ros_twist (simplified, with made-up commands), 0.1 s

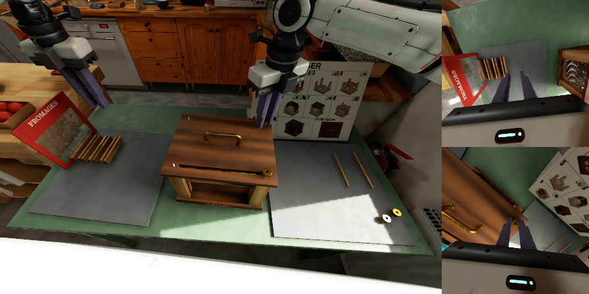R 505 -82 212, 0 0 -100, 54 -84 0, 20. L 506 411 239, 0 0 -100, -1 -100 0, 27. Base. Head 6 53. Camera 144 8 547, 60 6 -80, 10 -99 0

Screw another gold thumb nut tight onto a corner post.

right_twist: {linear: {x: 0.000, y: 0.000, z: 0.000}, angular: {x: 0.00, y: 0.00, z: -1.69}}
right_gripper: {position: 0.014}
left_twist: {linear: {x: 0.000, y: 0.000, z: 0.000}, angular: {x: 0.00, y: 0.00, z: 0.00}}
left_gripper: {position: 0.027}
cmd_vel: {linear: {x: 0.000, y: 0.000}, angular: {z: 0.00}}
head: {pan: 0.00, tilt: 0.00}
